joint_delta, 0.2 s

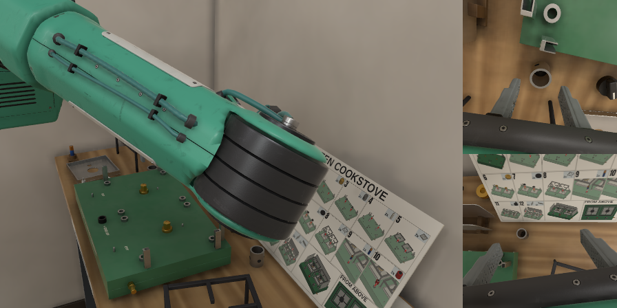R joints 58 65 -89 133 -152 67 -107, 480 -252 276, 54 7 -84, 13 -99 0, 110. L joints 30 60 -65 101 56 -67 -49, 453 375 84, 0 0 -100, -100 0 0, 54. Torso joints 888. Base. Camera 32 -901 717, 45 79 -42, 87 -48 3

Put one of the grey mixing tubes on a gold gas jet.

L496493497491493506501500 B500500500
